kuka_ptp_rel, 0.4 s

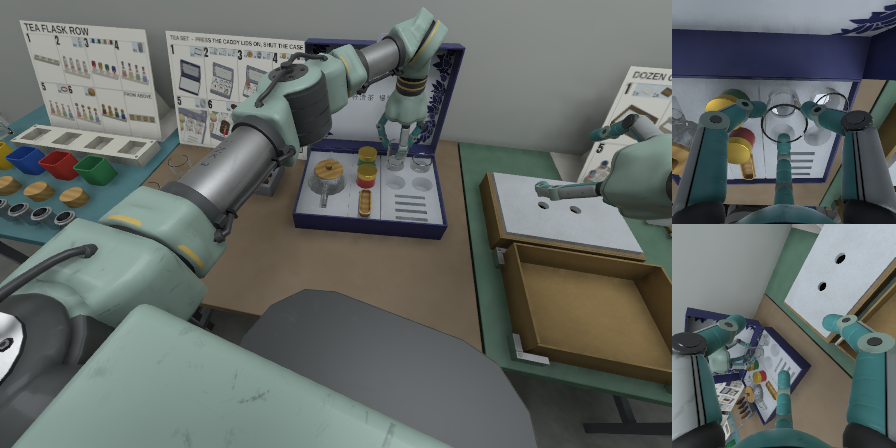R joints 122 56 -110 138 -147 80 61, 514 -210 248, 77 13 -63, -62 -8 -78, 95, tips 0 -56 147, 49 28 147, -48 28 147. L joints 90 4 -83 37 -133 111 -47, 677 89 105, 6 -1 -100, 73 -68 5, 45, tips 0 31 146, 27 -15 146, -26 -15 146. Torso joints 292. Base. Head 22 52. Camera 96 26 520, 56 23 -80, 37 -93 0

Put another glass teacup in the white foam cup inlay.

R: GRIP(95.7)
L: PTP_REL {A1 -0.38, A2 0.32, A3 0.05, A4 0.64, A5 -0.05, A6 -0.31, A7 0.47}
L: GRIP(30.2)
